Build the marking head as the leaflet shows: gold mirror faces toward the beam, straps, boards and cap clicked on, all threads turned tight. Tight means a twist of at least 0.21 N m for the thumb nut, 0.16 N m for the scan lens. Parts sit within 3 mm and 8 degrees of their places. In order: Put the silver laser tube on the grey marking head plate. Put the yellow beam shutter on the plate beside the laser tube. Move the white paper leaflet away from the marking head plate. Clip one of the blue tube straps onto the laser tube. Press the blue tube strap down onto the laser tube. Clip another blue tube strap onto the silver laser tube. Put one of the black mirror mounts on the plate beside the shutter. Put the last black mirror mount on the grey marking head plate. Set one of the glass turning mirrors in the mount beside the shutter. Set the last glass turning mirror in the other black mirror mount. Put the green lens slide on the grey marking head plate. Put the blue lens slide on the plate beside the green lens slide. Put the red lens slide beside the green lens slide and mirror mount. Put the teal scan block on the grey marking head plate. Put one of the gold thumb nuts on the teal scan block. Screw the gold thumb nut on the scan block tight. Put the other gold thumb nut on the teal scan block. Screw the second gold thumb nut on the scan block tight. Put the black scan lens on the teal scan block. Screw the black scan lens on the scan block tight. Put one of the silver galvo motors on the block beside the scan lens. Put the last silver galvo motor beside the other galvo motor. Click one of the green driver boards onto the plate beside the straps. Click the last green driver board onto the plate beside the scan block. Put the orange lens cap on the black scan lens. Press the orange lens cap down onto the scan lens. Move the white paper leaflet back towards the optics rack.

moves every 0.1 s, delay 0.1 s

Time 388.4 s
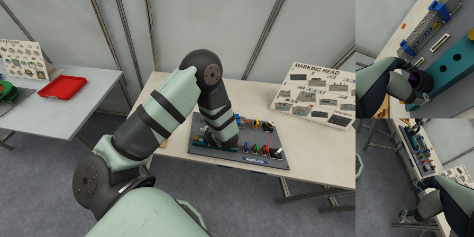C551 R637617206500600500474500597051t512508604i520571605m505571605r492534556e601526194 L541646333501600500504500400060t513497604i520424605m505424605r492467555e512538312 E540552

L498501499499443500500
L498501499499443501500
L499500499500443501500e517527491
L499500499500443500500e517524487
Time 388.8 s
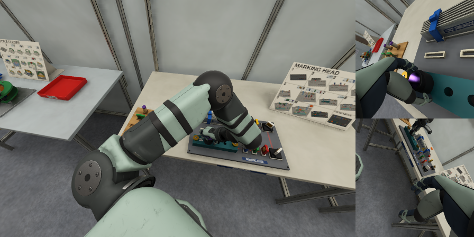C551 R636617206500600500474500597051t512508604i520571605m505571605r492534556e601526194 L540646333500600500577500436060t513497604i520424605m505424605r492467555e519548309 E540552

L499500499500444500500e514522488
L498500499499444500500e509524496
L498499500499444500500e501523507
L497499500500444499500e492517518
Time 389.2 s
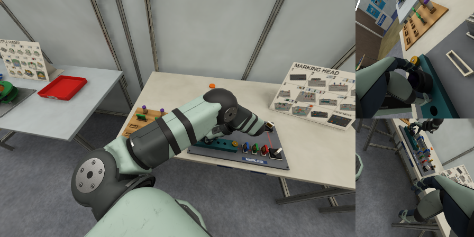C551 R636617206500600500474500597051t512508604i520571605m505571605r492534556e601526194 L540646333500600500599500514060t513497604i520424605m505424605r492467555e525557306 E540552

L497499500500444500500e483512528
L497500499499444500500e472509538
L497500499499449500500e464507543
L497500499499459500500
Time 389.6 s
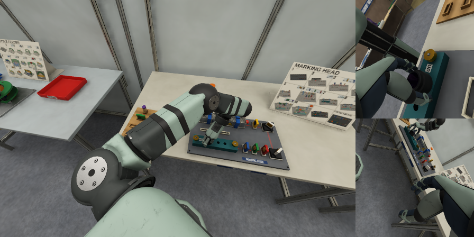C552 R636617205500600500474500597051t512508604i520571605m505571605r492534556e601526194 L540646333500600500557500582060t513497604i520424605m505424605r492467555e517562317 E540552

L498499499500472500500e469504528
L498499499500486500500
L499498499
hold
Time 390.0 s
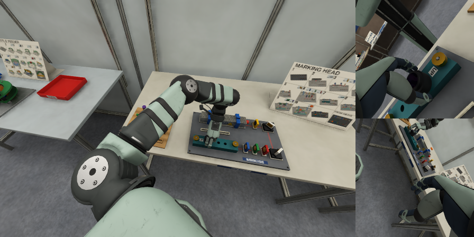C552 R637617205500600500474500597051t512508604i520571605m505571605r492534556e602526193 L540646333500600500526500597060t513497604i520424605m505424605r492467555e505564329 E540552

hold
Lt500497500i500503500m500503500
Lt500495500i500505500m500505500
Lt500495500i500505500m500505500
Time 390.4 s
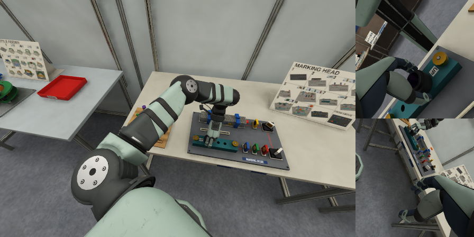C552 R636617205500600500474500597051t512508604i520571605m505571605r492534556e601526194 L540646333500600500526500597057t513496604i520426605m505426605r492467555e504564329 E540552

Lt500495500i500505500m500505500
Lt500495500i500505500m500505500
Lt500495500i500505500m500505500
Lt500496500i500505500m500505500
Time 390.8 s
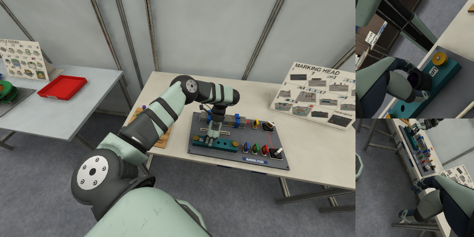C552 R636617205500600500474500597051t512508604i520571605m505571605r492534556e601526194 L540646333500600500526500597045t513490604i520433605m505432605r492467555e504564330 E540552

Lt500499500i500501500m500501500
Lt500489499i499504500m500505499r500500499
Lt501480497i499508499m500509498r500500497
Lt501477495i499511498m500511497
Le504504498
Lt501477495i499513498m500513497r500500498e506508497
